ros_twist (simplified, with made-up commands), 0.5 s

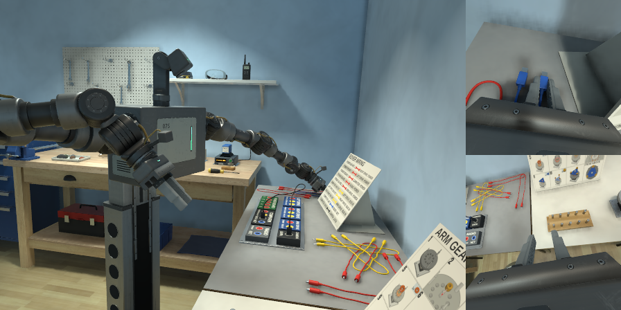R 472 -365 279, 64 30 -71, 42 -91 0, 32. L 506 847 16, 80 16 -57, 19 -98 0, 15. Base. Camera 947 -925 513, -52 84 -16, 85 53 3

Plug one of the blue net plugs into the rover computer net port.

right_twist: {linear: {x: 0.000, y: 0.000, z: 0.000}, angular: {x: 0.00, y: 0.00, z: 0.00}}
right_gripper: {position: 0.032}
left_twist: {linear: {x: -0.001, y: 0.000, z: 0.140}, angular: {x: -0.05, y: -0.05, z: -0.01}}
left_gripper: {position: 0.000}
cmd_vel: {linear: {x: 0.000, y: 0.000}, angular: {z: 0.000}}
